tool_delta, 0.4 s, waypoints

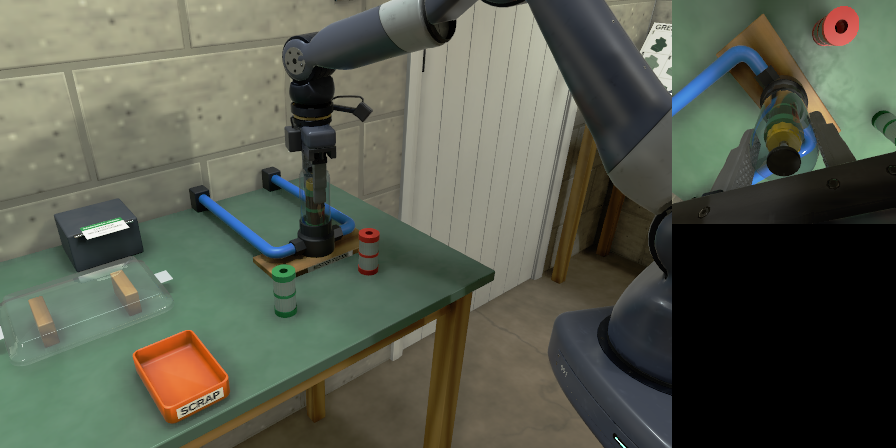R -40 372 841, 0 100 0, 31 0 -95, 53. Base. Camera 1305, 0 47 89, 100 1 0

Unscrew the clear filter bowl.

R500501501500500402490 B500500500
